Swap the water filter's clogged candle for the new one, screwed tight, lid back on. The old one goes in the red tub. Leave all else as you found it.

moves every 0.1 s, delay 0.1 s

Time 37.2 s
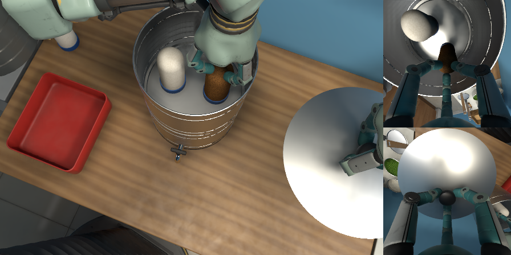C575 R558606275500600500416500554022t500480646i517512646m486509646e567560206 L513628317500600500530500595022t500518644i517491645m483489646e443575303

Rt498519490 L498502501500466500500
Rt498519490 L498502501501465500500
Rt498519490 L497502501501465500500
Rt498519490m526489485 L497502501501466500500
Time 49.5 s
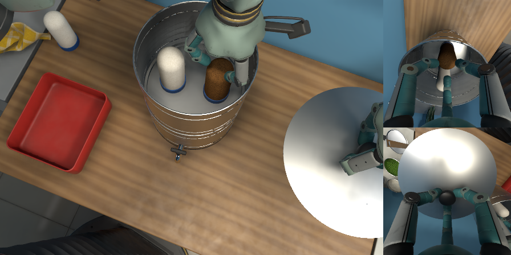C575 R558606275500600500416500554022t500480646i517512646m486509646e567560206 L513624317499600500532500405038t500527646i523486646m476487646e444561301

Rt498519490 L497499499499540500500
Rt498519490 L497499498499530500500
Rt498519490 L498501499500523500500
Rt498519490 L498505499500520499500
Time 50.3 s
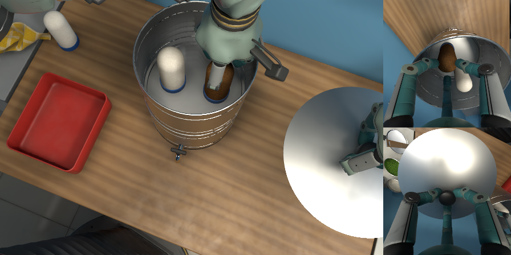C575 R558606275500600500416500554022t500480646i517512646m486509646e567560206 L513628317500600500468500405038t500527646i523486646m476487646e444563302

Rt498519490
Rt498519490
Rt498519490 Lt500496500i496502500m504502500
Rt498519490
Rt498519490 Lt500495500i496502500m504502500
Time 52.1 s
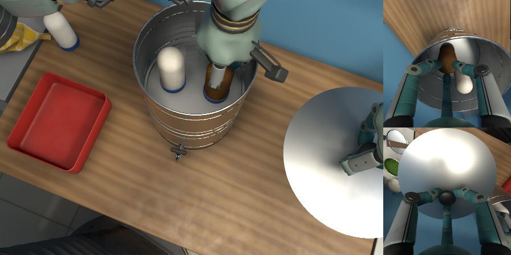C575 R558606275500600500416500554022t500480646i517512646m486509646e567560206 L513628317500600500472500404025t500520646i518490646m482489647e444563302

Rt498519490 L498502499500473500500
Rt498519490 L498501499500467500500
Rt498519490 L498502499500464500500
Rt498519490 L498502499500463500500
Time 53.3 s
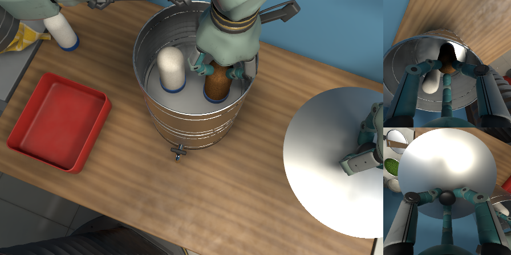C575 R558606275500600500416500554022t500480646i517512646m486509646e567560206 L513628317500600500579500438025t500520646i518490646m482489647e444565302

Rt498519490 L498502499500462500500
Rt498519490 L498502499500462500500
Rt498519490 L498502499500463500500
Rt498519490 L498501499500463500500
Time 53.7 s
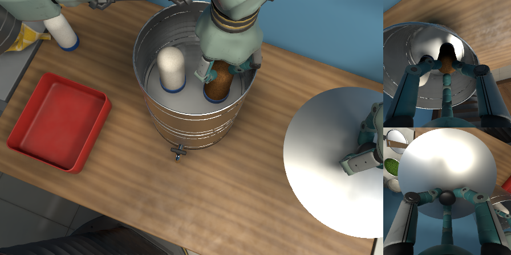C575 R558606275500600500416500554022t500480646i517512646m486509646e567560206 L513628317500600500598500480025t500519646i518490646m482489647e444565302

Rt498519490 L498501499500463500500
Rt498519490 L498502499500462500500
Rt498519489 L498502499500462500500
Rt498519489 L498502499500462500500
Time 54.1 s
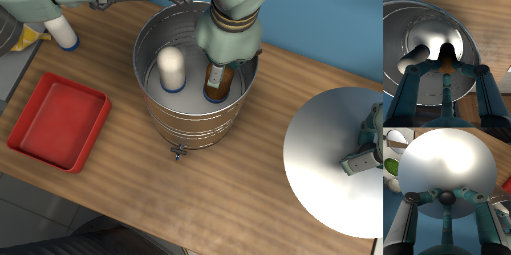C575 R558606275500600500416500554022t500480646i517512646m486509646e567560206 L513628317500600499597500525025t500519646i518490646m482489647e443566302

Rt498519490 L498502499500463499500
Rt498519490 L498501499500463499500
Rt498519490 L498501499500463500500
Rt498519490 L498502499500462500500
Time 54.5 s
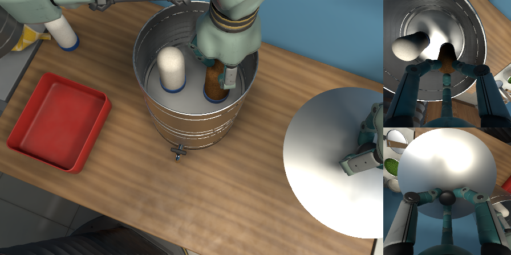C575 R558606275500600500416500554022t500480646i517512646m486509646e567560206 L513628317500600500576500565025t500519646i518490646m482489647e443567303

Rt498519490 L498502499500462500500
Rt498519490 L498502499500463500500
Rt498519490 L498501499500463500500
Rt498519490 L498501499500463500500
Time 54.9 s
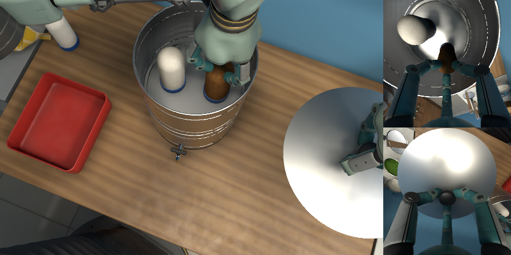C575 R558606275500600500416500554022t500480646i517512646m486509646e567560206 L513628317500600500539500592025t500519646i518490646m482489647e443568303

Rt498519490 L498502499500462500500
Rt498519490 L498502499500462500500
Rt498519490 L498502499500462500500
Rt498519490 L498502500500463500500
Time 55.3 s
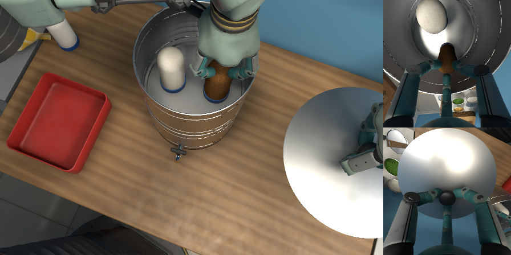C575 R558606275500600500416500554022t500480646i517512646m486509646e567560206 L513628317500600500495500600025t500520646i518490646m482489647e443569303

Rt498519490m526490484 L498501500500463500500
Rt498519490 L498501500500463500500
Rt498519490 L498502499500462500500
Rt498519490 L498502499500462500500
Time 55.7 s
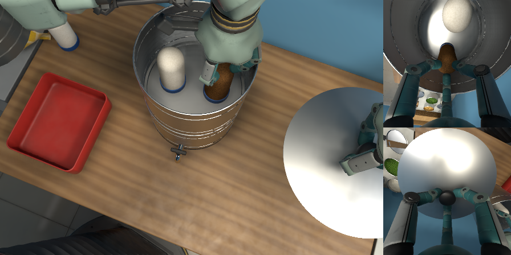C575 R558606275500600500416500554022t500480646i517512646m486509646e567560206 L513628317500600500452500587025t500519646i518490646m482489647e443570303

Rt498519490 L497502499500462500500
Rt498519490 L498502499500463500500
Rt498519490 L497502499500463500500
Rt498519490 L498501499500463500500
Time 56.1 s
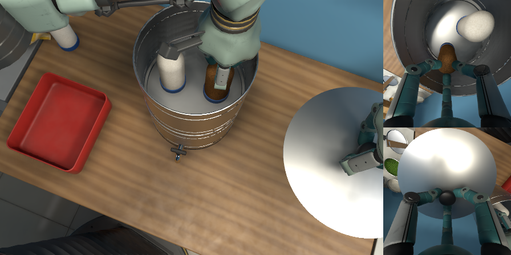C575 R558606275500600500416500554022t500480646i517512646m486509646e567560206 L513628317500600500418500557025t500519646i518490646m482489647e443572303

Rt498519490 L497502499500462500500
Rt498519490 L498502499500462500500
Rt498519490 L497502499500464500500
Rt498519490 L498502499500467500500
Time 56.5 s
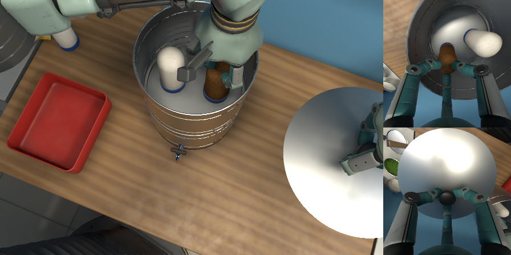C575 R558606275500600500416500554022t500480646i517512646m486509646e567560206 L513628317500600501401500515025t500519646i518490646m482489647e443573303

Rt498519490 L498501499500473500500
Rt498519490 L498502499500479500500
Rt498519490 L497502499500486500500
Rt498519490
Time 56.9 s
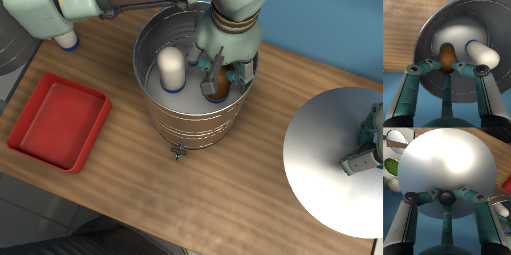C575 R558606275500600500416500554022t500480646i517512646m486509646e567560206 L513628317500600501402500480025t500519646i518490646m482489647e443574303

Rt498519490
Rt498519490
Rt498519490
Rt498519490
Rt498519490 L498501499499501500500t500497499i495503498m506504497
Rt498519490 L498499499499502500500t500501499i499500499m501501498
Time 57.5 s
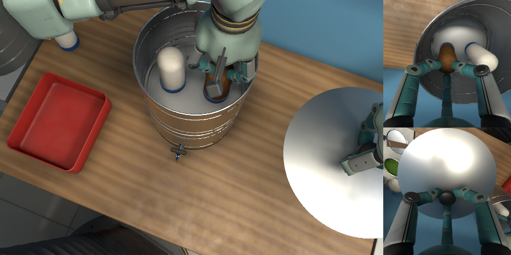C575 R558606275500600500416500554022t500480646i517512646m486509646e567560206 L513628317500600501403500474025t500519646i518490646m482489647e443575303

Rt498519490 L498498499500507500500t500506500i504498500m496498499
Rt498519490 L498497500500513500500t500508500i506497500m495497500
Rt498519490 L498496500500518500500t500510501i508495501m492496501
Rt498519490 L499497500500521500500t500508501i507496501m493496501
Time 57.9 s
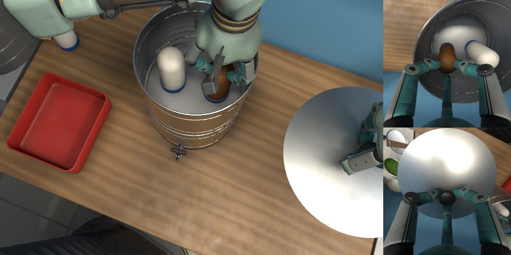C575 R558606276500600500416500554022t500480646i517512646m486509646e567560206 L513628317500600500401500484034t500525646i521488646m479487646e443574303

Rt498519490 L499498499500522500500t500507501i507496501m493496501
Rt498519490 L499501499500522500500t500506500i506497500m494497500
Rt498519490 L498502499500520499500
Rt498519490 L498504499500515499500
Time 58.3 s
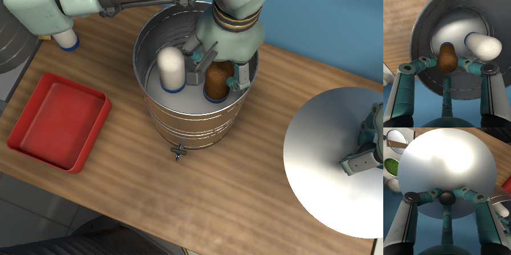C575 R558606275500600500416500554022t500480646i517512646m486509646e567560206 L513628317500600500401500511051t500534647i529484647m471483647e444573303

Rt498519490 L497505500500511500500i501499500m499499500
Rt498519490 L498505499500508500500
Rt498519490 L498505499500505500500
Rt498519490 L498505498
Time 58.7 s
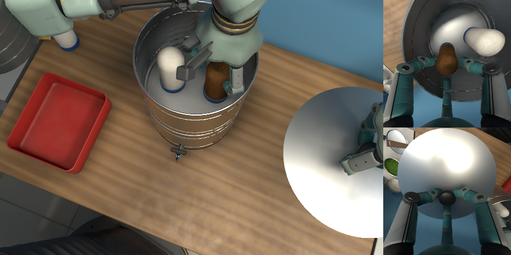C575 R558606275500600500416500554022t500480646i517512646m486509646e567560206 L513630317500600500403500525054t500535647i530483646m470482646e444574303

Rt498519490 L498506499
Rt498519490 L498506499
Rt498519490 L497506500
Rt498519490 L497505500
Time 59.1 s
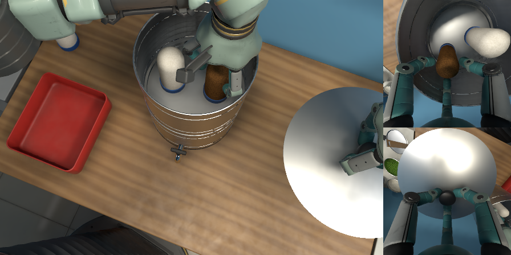C575 R558606275500600500416500554022t500480646i517512646m486509646e567560206 L513633317500600500403500526054t500535647i530483646m470482646e444575303

Rt498519490 L498505500
Rt498519490 L498503499
Rt498519490
Rt498519490 L498499499
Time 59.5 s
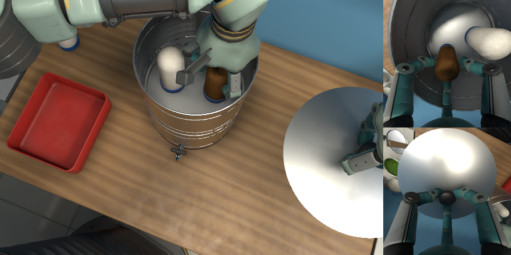C575 R558606275500600500416500554022t500480646i517512646m486509646e567560206 L513635318500600500403500526054t500535647i530483646m470482646e444577303

Rt498519490
Rt498519490
Rt498519490 Lt500499500i499501500m501501500
Rt498519490 Lt500495500i496502500m504502500
Rt498519490
Rt498519490 Lt500495500i496502500m504502500
Rt498519490 Lt500501500i501500500m504502500
Rt498519490 Lt500501500i501500500m504503500
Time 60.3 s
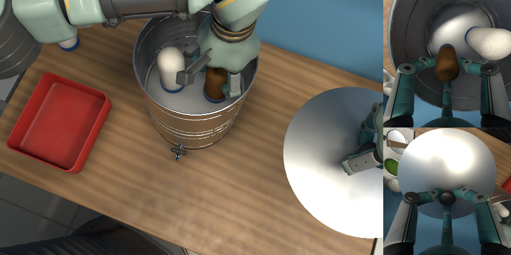C575 R558606275500600500416500554022t500480646i517512646m486509646e567560206 L513635318500600500403500526048t500532647i528484647m473484646e444577303

Rt498519490 Lm504503500
Rt498519490 Lt500497499i497502499m502501499
Rt498519490 Lt500488497i486508495m512507495
Rt498519490 Lt500480493i476513490m521512489
Rt498519491 Lt500477491i473515486m526515485
Rt498519491
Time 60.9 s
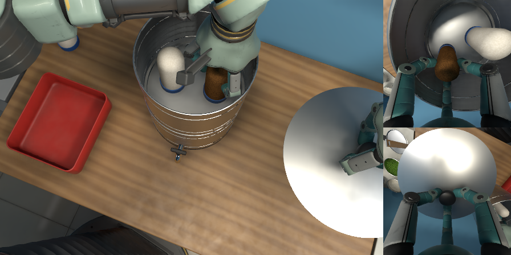C575 R558606275500600500416500554022t500480646i517512646m486509646e567560206 L513635318500600500403500526043t500530646i527485646m477486646e443577303

Rt498519490
Rt498519490 L498497498
Rt498519490 L498496498i474515487
Rt498519490
Rt498519490 L498495498
Rt498519490 L497495498
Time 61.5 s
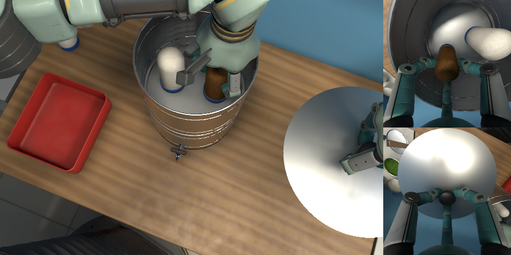C575 R558606276500600500416500554022t500480646i517512646m486509646e567560206 L513635318500600500403500526042t500530646i526485646m477486646e443577303

Rt498519490 L497498498
Rt498519490
Rt498519490
Rt498519490
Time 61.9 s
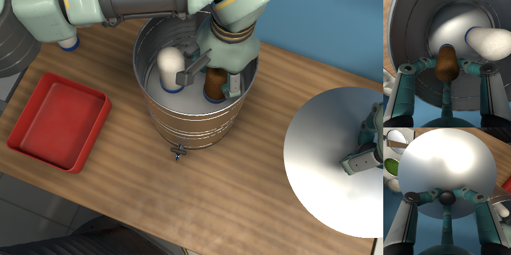C575 R558606275500600500416500554022t500480646i517512646m486509646e567560206 L513635317500600500403500526042t500530646i526484646m477486646e443577303

Rt498519490 L498498499
Rt498519490
Rt498519490 Lt500480492i475515488m524515487
Rt498519490 Lt500490497i487507496m512507495
Rt498519490 Lt500501500i500500501m500500501
Rt498519490 Lt500502500i501499500m499499500
Rt498519490 Lt500503500i502499500m498499500
Rt498519490 Lt500503499i503498499m498499499
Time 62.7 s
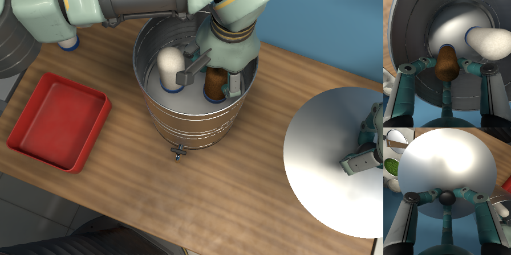C575 R558606275500600500416500554022t500480646i517512646m486509646e567560206 L513635317500600500403500526046t500532647i528484647m475485647e443577303

Rt498519490 Lt500502500
Rt498519490 Li501499500
Rt498519490 Lm496498500
Rt498519490 L497496499
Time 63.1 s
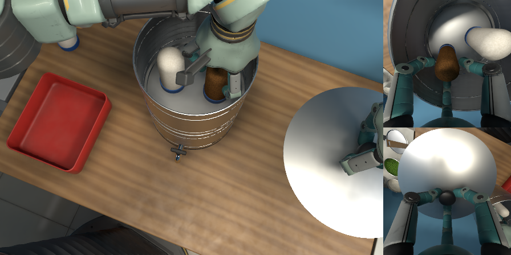C575 R558606275500600500416500554022t500480646i517512646m486509646e567560206 L513635317500600500403500526051t500535646i530482646m474484646e443577303

Rt498519490 L497491498i500501500m499500501
Rt498519490 L497486499t500495500i496503500m503502501
Rt498519490 L498484499
Rt498519490 L498484499m504502500
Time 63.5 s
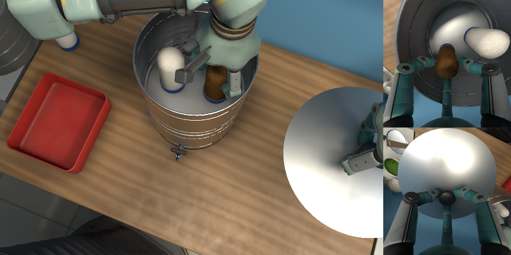C575 R558606275500600500416500554022t500480646i517512646m486509646e567560206 L513632317500600500403500526049t500533646i529483646m472484647e443575303

Rt498519490 L497484498t500496500i496502500m503502500
Rt498519490 L497484498500504500500t500497499i497502499m504503498
Rt498519490 L496485499500509500500t500493498i491505497m510506496
Rt498519490 L497488499500515500500t500498499i498502499m503502499
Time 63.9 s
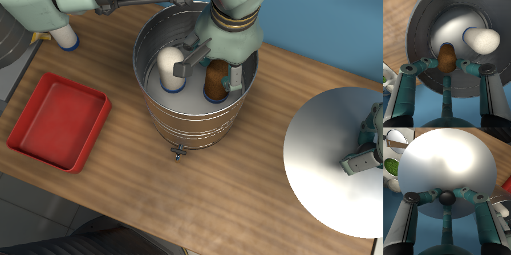C575 R558606275500600500416500554022t500480646i517512646m486509646e567560206 L513627317500600500404500528039t500528646i524486646m477487646e443572303

Rt498519490 L497493499500518500500t500495499i493504498m507504498
Rt498519490 L498497499500524500500t500502501i503498502m495497502
Rt498519490 L498498500500531500500t500502502i503498502
Rt498519490 L498498500500541500500
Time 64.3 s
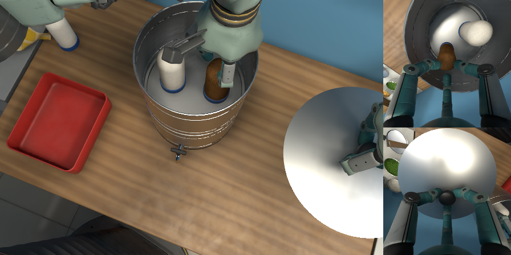C575 R558606275500600500416500554022t500480646i517512646m486509646e567560206 L513625317500600500417500556034t500526646i521487646m479488645e443569303

Rt498519490 L498498499500549500500
Rt498519490 L498498499500553499500
Rt498519490 L498498499500555499500
Rt498519490 L498499500500556500500
